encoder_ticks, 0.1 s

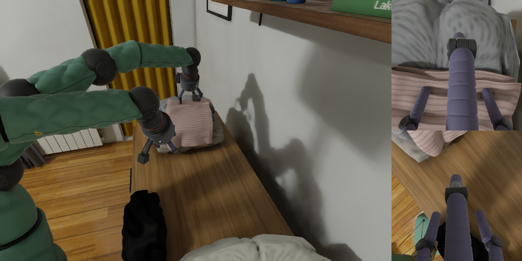R joints -66 73 4 44 14 57 -67, 271 551 213, -16 45 -88, 81 57 14, 64. L joints 74 24 25 36 -30 65 99, 118 901 186, -30 30 -91, 29 93 21, 92. Torso joints 204. Camera 632 164 645, -44 67 -59, 85 53 -3
1297,2877,2097,2544,2204,2699,1286,64,2894,2323,2336,2455,1712,2783,3179,92,204

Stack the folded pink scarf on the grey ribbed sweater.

1297,2879,2097,2542,2204,2700,1287,64,2894,2327,2336,2454,1711,2782,3180,91,203
